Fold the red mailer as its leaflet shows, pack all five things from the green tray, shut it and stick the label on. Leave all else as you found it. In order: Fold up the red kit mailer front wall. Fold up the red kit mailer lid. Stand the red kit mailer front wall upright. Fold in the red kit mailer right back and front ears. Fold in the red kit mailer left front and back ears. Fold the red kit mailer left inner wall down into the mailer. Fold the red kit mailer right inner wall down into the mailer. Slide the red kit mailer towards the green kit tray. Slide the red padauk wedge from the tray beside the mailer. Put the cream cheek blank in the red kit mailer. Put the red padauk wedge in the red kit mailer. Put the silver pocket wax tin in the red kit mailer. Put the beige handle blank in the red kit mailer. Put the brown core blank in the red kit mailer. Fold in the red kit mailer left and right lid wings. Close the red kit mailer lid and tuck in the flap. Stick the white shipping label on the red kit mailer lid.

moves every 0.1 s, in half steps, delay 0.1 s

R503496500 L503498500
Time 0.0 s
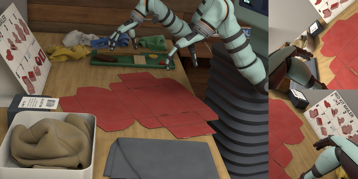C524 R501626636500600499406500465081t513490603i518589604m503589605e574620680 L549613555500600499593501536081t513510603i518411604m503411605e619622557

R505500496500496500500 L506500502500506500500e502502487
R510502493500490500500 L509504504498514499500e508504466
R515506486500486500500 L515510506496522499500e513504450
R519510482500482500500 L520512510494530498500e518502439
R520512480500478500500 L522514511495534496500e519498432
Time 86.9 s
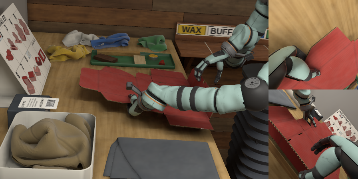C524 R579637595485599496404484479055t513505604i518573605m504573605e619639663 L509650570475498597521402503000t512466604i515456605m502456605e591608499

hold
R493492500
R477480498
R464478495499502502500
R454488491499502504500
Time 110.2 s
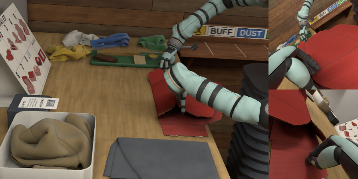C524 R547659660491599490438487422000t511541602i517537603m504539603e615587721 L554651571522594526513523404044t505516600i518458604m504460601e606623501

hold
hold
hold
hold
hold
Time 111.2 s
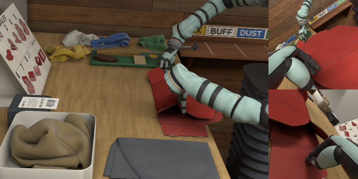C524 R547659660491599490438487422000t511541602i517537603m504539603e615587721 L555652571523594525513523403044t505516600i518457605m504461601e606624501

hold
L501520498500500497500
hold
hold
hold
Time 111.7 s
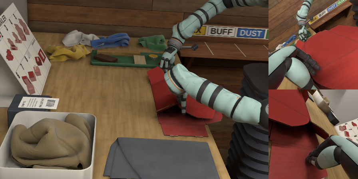C524 R547659660491599490438487422000t511541602i517537603m504539603e615587721 L555652571523594525512523403044t505516600i518457605m504461601e606624501

L500512497504498491500
L496506495512494484500
L492498494518490479500
L489490492522488477500
L486484492522488474500
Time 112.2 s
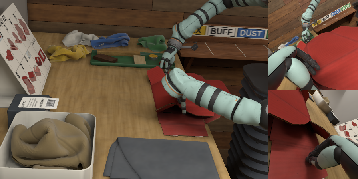C524 R547659660491599490438487422000t511541602i517537603m504539603e615587721 L555651571530589534518529406045t505516600i518456605m504460602e606624501

L484482495522488471500
L484482498520486470500
L485484496519484472500
L486486495519482474500
L488488496520480477500
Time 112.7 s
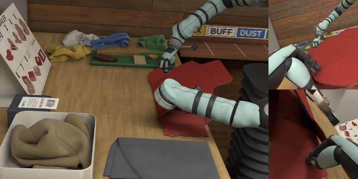C524 R547659660492599490438487422000t511541602i517537603m504539603e615587721 L551646570545571554538539416047t505516600i518456605m504457605e605624502

L487488498518478479500
L487490498517476478500
L488492496517476478500
L488492496516476479500
L485492496513474480500
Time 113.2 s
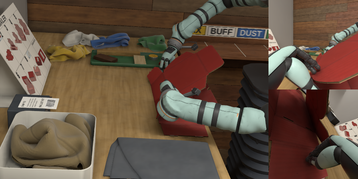C524 R547659660492599490438487422000t511541602i517537603m504539603e615587721 L548643569545550574563542434048t505516600i518456605m504456605e610627502

L484490498513474480500
L486492499513474480500
L486494499511472478500
L484494501511472478500
L483494502510472480500
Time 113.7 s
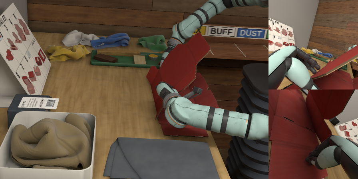C524 R547659660492599490438487422000t511541602i517537603m504539603e615587721 L543640569533532589584533457048t505516600i518456605m504456606e617631503

L483494502508474479500
L482492501510474477500
L480494500508474476500
L479494502508474476500
L479496502506474475500
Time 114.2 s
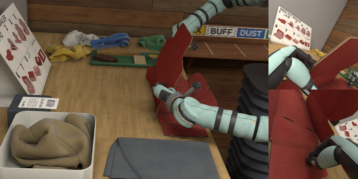C524 R547659660492599490438487422000t511541602i517537603m504539603e615587721 L538638570515519597597516482048t505516600i518456605m504456606e622633502

L480498500505476474500
L478500499506480475500
L476500499509484474500
L472502501510488470500
L470504503511494466500
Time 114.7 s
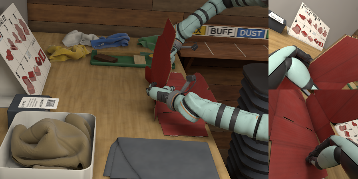C524 R547659660492599490438487422000t511541602i517537603m504539603e615587721 L531637570498511599600492503048t505516600i518456605m504456606e621630498

L470506500511496466500
L471508498510496467500t501499501
L478506499506496475500
L486504499503496482500t500501500
hold
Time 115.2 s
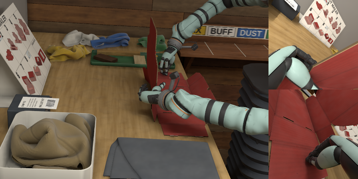C524 R547659660492599490438487422000t511541602i517537603m504539603e615587721 L524639570496502600593464505047t505516600i518456605m504456606e612624495

L497498500
L500498500
hold
Lt501500500
hold
Li500497500
Lt502498501i500487503m500493502
Lt504496502i500475503m500483503
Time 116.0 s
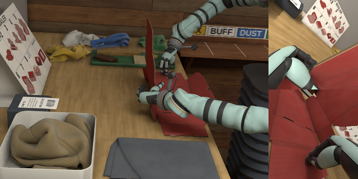C524 R547659660492599490438487422000t511541602i517537603m504539603e615587721 L523639570495502600591460506049t506517600i518455605m504456606e611623494

Lt506495503i500467500m500466502
Lt505496502i499473498m500466499
Li499480496m500477498
Lt502498501i500489497m500489498
Lm500492498
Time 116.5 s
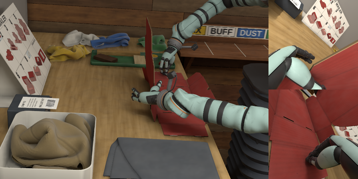C524 R547659660492599490438487422000t511541602i517537603m504539603e615587721 L523639570495502600591460506081t512511603i518416606m504418607e611623494

hold
L499498494t500495501i500503500m500501499
L502494474t501500500i500504500
L506490449t500501500i500503500m500504500
L510488430497502500500i500499499m500505500
